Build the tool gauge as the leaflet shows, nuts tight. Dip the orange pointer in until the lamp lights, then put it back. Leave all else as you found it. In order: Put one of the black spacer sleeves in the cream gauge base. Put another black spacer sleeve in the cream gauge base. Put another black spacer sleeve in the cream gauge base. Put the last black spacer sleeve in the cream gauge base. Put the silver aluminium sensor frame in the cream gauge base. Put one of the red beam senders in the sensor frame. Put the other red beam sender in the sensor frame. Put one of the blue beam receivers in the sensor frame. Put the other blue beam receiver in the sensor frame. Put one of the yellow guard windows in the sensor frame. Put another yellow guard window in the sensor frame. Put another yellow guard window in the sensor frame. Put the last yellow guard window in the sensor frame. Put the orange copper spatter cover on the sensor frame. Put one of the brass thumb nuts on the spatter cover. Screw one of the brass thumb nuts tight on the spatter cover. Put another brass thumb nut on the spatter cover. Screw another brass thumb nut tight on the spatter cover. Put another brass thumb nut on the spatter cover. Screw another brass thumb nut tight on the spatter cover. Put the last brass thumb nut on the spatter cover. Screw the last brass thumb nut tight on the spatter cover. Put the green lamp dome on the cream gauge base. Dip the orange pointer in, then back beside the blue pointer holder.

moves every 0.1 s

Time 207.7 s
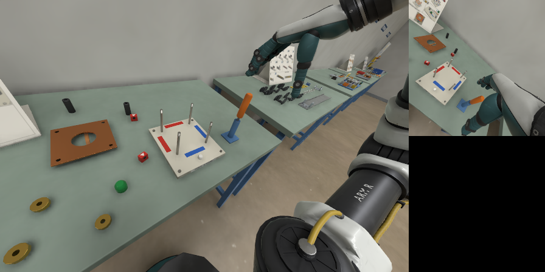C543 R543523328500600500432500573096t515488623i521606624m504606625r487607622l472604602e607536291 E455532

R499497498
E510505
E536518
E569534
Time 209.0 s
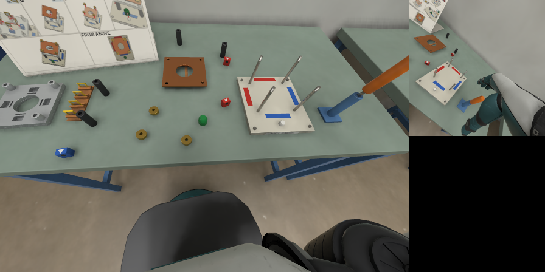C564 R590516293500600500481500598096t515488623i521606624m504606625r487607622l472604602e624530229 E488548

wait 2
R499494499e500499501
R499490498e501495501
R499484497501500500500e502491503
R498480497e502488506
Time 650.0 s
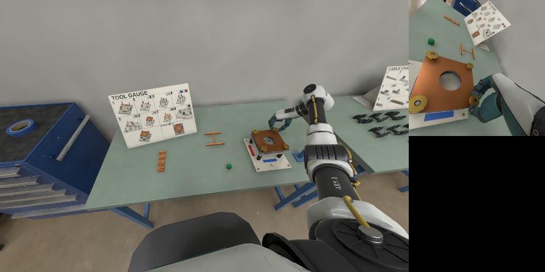C549 R597634380499600501408498540019t515529624i524563625m507563625r490543556l478542551e586587301 E488548

hold
R499499498500514500500
R499499498500528500500
R499499497500535500500
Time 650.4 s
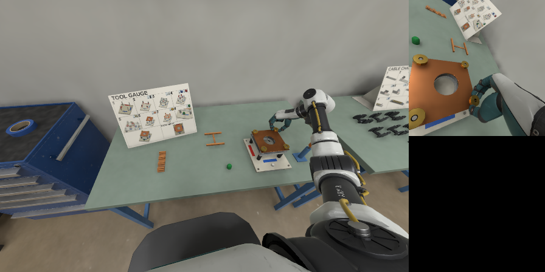C549 R598634380499600501421499561019t515529624i525563625m507563625r490543556l478542551e591592294 E488548

R499499497500539501500
R498499498500542501500
R498499498500544501500
R498499499500545500500
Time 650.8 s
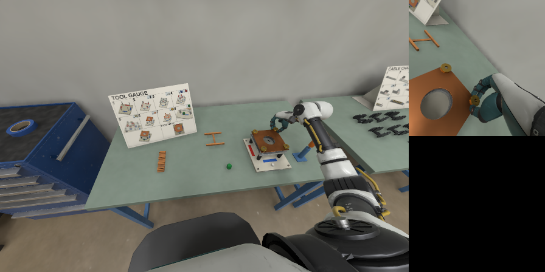C549 R597634380499600501467499594019t514529624i525563625m507564625r490543556l478542551e598598280 E488548

R498499499500545500500
R498499499500548500500
R498499499499551500500
R498499499499554500500
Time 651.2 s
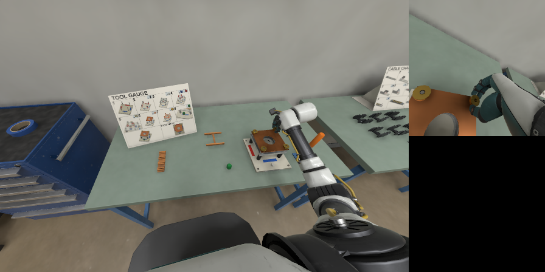C549 R597634380499600500534500594019t514529624i525563625m507564625r490543556l478542551e591607278 E488548

R498499499500554500500
R498499499500554500500t504519494i497491498
R498499499499553500500
R498499499498554500500
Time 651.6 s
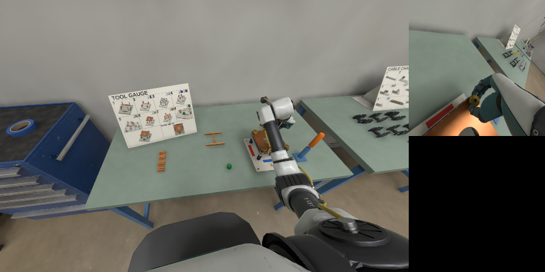C549 R598634380498600501589501547020t516529624i523564626m507563625r490543556l478542551e571613290 E488548

R498499499498554499500
R498499499499552499500
R498499499499546499500
R498499499499529499500
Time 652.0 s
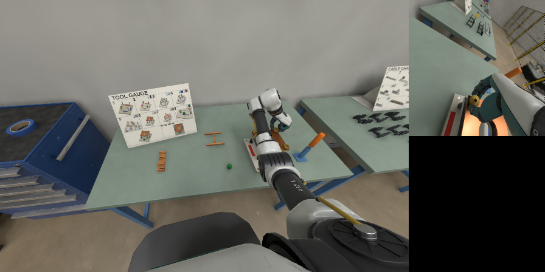C549 R598634380500600500598500481020t516529624i523564626m507563624r490543556l478542551e558603305 E488548

hold
R498499499500503500500
hold
hold
R498499499500499500500t502518495m499491497
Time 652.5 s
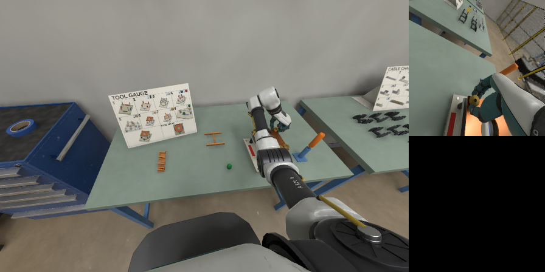C549 R597634380500600500597500476020t516529624i523564626m507563624r490543556l478542551e556601308 E488548

R498499499500497500500t501509498i500495499m500495499
R498499499500491501500t500499500i500501500m501500500
R499499499500475501500t500497500i500502500m501502500
R499499499500458500500t500497500i499503500m500503500
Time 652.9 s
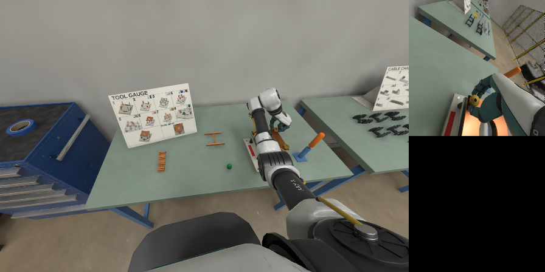C549 R597634380499600500600501492023t516527624i524566626m507565625r490543556l478542551e558604304 E488548

R499499499501447500500
R499498499501442500500m500501499
R499497498501440500500m500500499
R499497498501440500500
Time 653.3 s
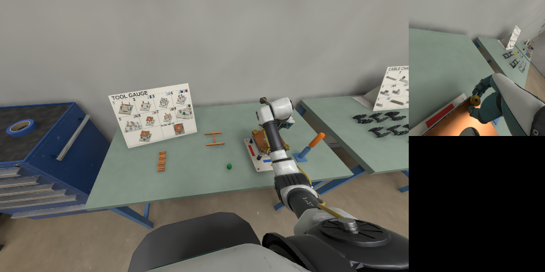C549 R597634380500600500577500564027t516526624i523568626m507567624r490543556l478542551e573613288 E488548

R499497499500440500500i501501499r500499502l500499501
R499497499500441500500
R499497499501445501500i500501500l500499501
R499497499501450501500t499500500r500500502l500500501
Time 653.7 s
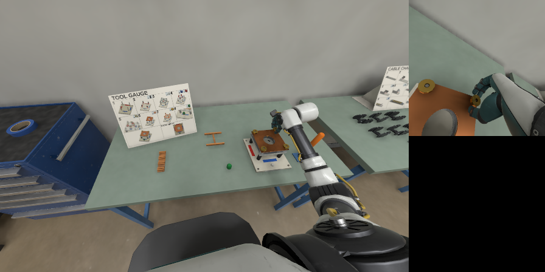C549 R597634380501600499505501600028t516526624i523569625m507568624r490542558l478541552e593605278 E488548

R499497500501454501500l501500501
R500497500500455501500m500500501r500500502l501500501
R501497500500457501500r500499503l500500502
R500497500500459501500i501500500r500498503l500500503
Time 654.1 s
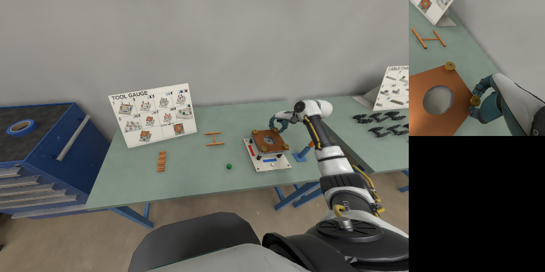C549 R597634380500600499445501584028t515525624i523569626m507568625r490542560l478541553e596597284 E488548

R499498499501462501500r500499504l500500503
R499498499501465500500m500501500r500499503
R499497499500468500500r500500502l500500502
R498497498500479500500r500500502
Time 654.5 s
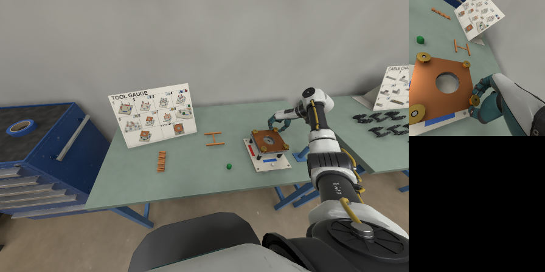C549 R597634380499600500412499547028t515525624i524569626m507568625r490540564l478541556e587589299 E488548

R497497498500491500500
Rl501498502
hold
hold
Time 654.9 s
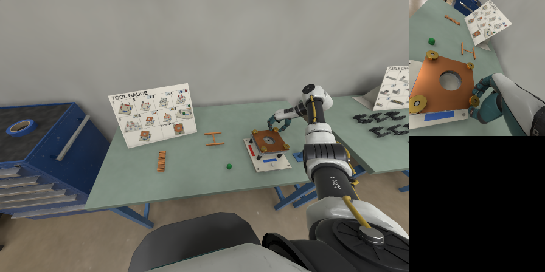C549 R597634380499600500408499540029t515525624i524569626m507569625r490540566l479539559e586587302 E488548

R499498498500501499500t500500501i500494500m500495500l500500501
R499498498500502499500t500500501
R499498498500502499500t500500499i500493500m500495500
R499498498500502499500t500500499i500493500m500495500
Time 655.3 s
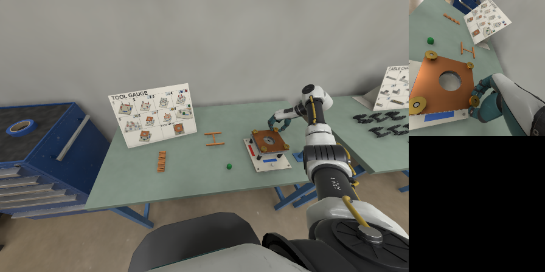C549 R597634380500600500409500541025t515524625i524563626m507564626r490540566l478539560e586588301 E488548

R499498498500503500500i500499500m500494500
R500498498500506500500t501509498i499496498m499497498l500500499
R501498498500517499500t502518496i498493497m499495497r500500497l501500497
R501498497500530499500t502523494i498490496m499492495
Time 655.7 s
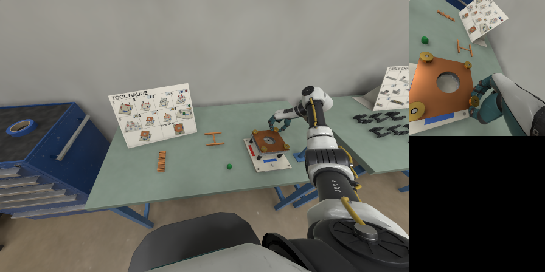C549 R597634380501600499414501551021t515526624i524562626m506562625r490540565l479539558e589591297 E488548

R500497497501537500500i498489496r500500497l501501497
R499498498501540500500t502519495i498488496r500500497l501500498
R498497499501542500500t503518495m500490496l500500498
R498497499501544500500r500500497l500500498
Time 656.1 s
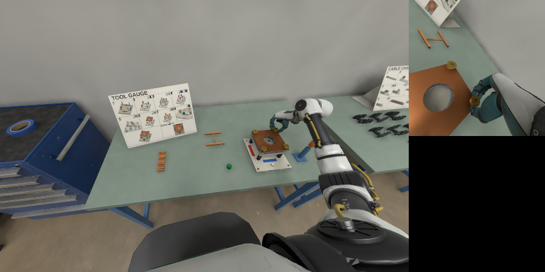C549 R597634380501600499453501588019t513528624i525562625m506563625r490540561l479540555e597598282 E488548

R498498499501545500500
R498497498501546500500t505518495r500501497l500501498
R498497498501549500500
R499498499500554500500
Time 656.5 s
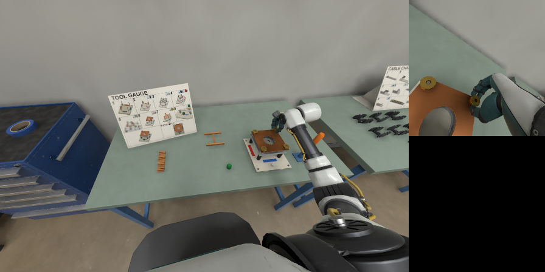C549 R597634380500600500516500599019t513528624i525562626m506563625r490541558l479541553e592606277 E488548

R498498499500558500500r499501498l500501498
R498498499500559499500
R498498499500560499500
R498498499499560499500t505518495i497488496r500502499
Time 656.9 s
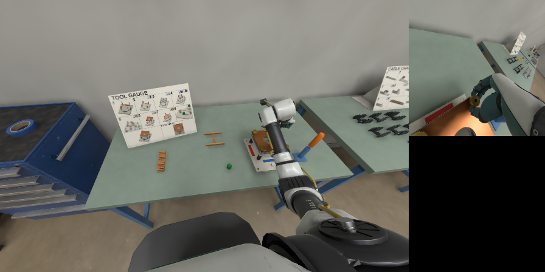C549 R598634380500600501583500555019t514528624i525562626m506563625r490542556l478542551e570613290 E488548

R498497499499558499500
R498497499499556499500
R497497499500545499500
R497497499500526499500
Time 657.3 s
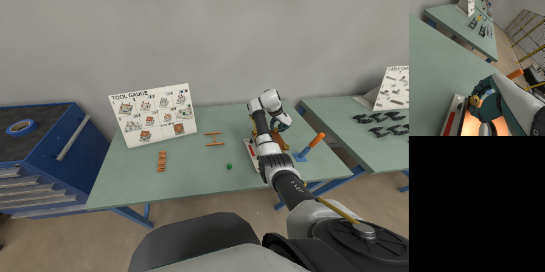C549 R598634380500600500599500484020t514528624i524562626m506562625r490543556l478542551e557603306 E488548

hold
hold
R498497499500497500500t504516496i498490497m500492497
R498497499500491500500t502507499i499496499m500497499
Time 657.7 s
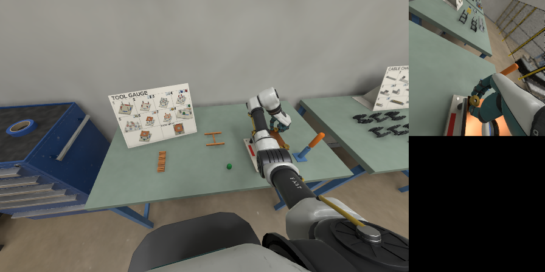C549 R598634380501600500597499477020t515528624i524562626m506562625r490543556l478542551e556601307 E488548

R498497499499475501500t500499500i500501500m500501500
R498498500499458501500t499497500i500502500m500503500
R499498499500446500500t499496500i500503500m500503500
R499498499500442500500
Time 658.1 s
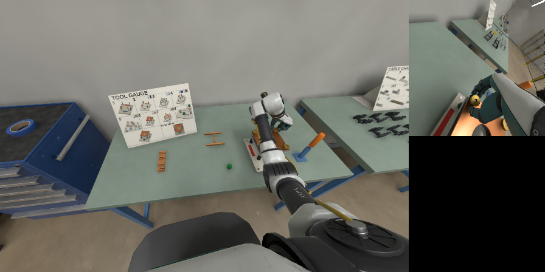C549 R598634380500600500596500528026t514525624i524566626m506566626r490543556l478542551e563610296 E488548

R499498498500441500500t500499500
R499498499500441500500t500501500i500502500m500502500r500498502l500499502
R499498499500440500500r500499504l500499503
R499497499500440501500t501501500i500501499r500498507l501497504
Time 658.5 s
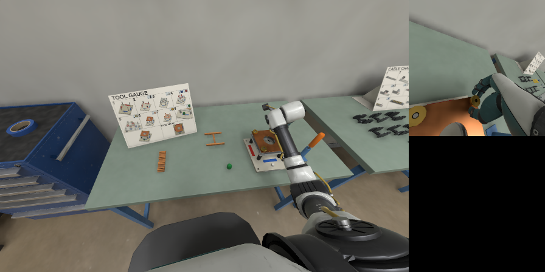C549 R597634380501600499553500585029t514524624i524568626m506568626r490542557l478541552e584611281 E488548

R499497498500445501500l501499505
R499497499500451501500r500500504
R500498499500454502500r500500502l500500503
R500498500500456502500r500500502
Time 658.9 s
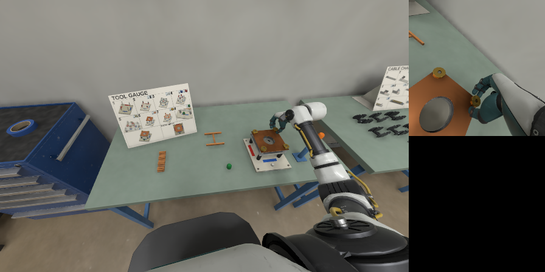C549 R597634380501600499473501596029t515525624i524568625m506569626r490541564l479539558e597600279 E488548

R501498500500457501500l500500502
R500498500500459501500r500500502
R499498499500462501500r500499501
R499498499500465500500
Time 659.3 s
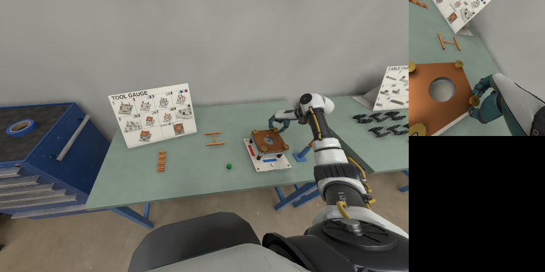C549 R597634380500600500425500566029t515525624i524568625m506569626r490541566l478539559e592594291 E488548

R499497499500468500500
R498497498500479500500
R498497497500491500500
R499498497500498499500t500501500
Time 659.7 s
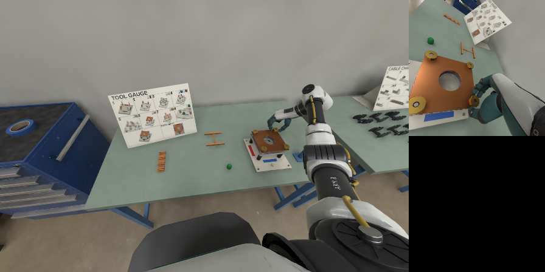C549 R597634380500600500408500540029t515524624i524568625m506569626r490540566l478539559e586587301 E488548

hold
hold
R499498498500501500500t500505500i499496500m500494500
R498498499500502500500
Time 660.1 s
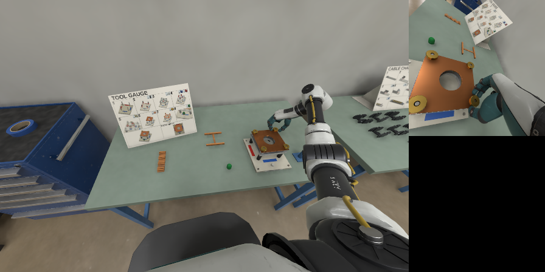C549 R597634380500600500408500540027t515525625i524567625m506567626r490540566l478539559e586587302 E488548

Rt500501500i500496501m500494500
R498498498500502500500i500496500m500499499
R498498498500503500500t500500499i500494500
R499498498500506500500i500493499
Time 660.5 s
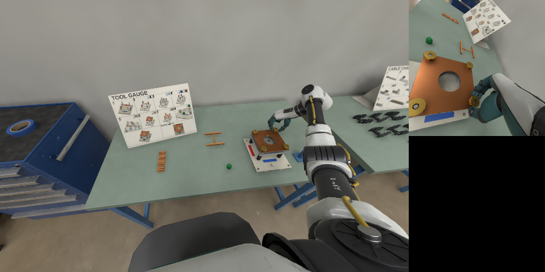C549 R597634380500600500410500543024t515525625i524563626m506564625r490540566l478539559e586588301 E488548

R500498498500517499500t501510498i499497499m500495499
R501498497500530499500t501517496i499495498m500493498r500500497l501500497
R500498497501537500500
R499498498501540500500t502516496i498492497m500492497r500500497
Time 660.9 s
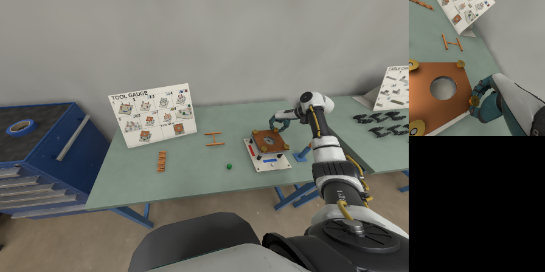C549 R597634380501600499430501572020t514528624i524563626m506563625r490540564l479539557e594595289 E488548

R498498498501543500500t504517495i498490496m499491496r500500497l501500498
R498498498501545500500t505520494i498489496m499489495l501500498
R498498498501546500500r500500497l500500498
R498498499501547500500r500500497l500500498
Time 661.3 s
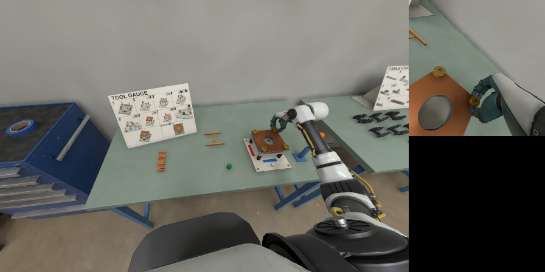C549 R597634380501600500485500599019t514528624i524562625m506562625r490540561l479539555e596601277 E488548

R498498499500551500500l500500498
R498498499500557500500
R498498499500560500500r500501498l500501498
R498498499500559499500
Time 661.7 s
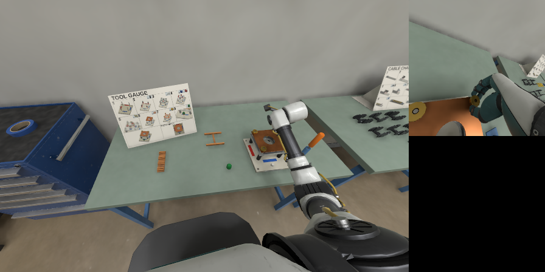C549 R597634380499600500549500587019t514528624i524562625m506562625r490540558l479539553e580612283 E488548

R498498499499559499500
R498498499499560499500r499501499l500501499
R497498499499557499500
R497498499499554499500
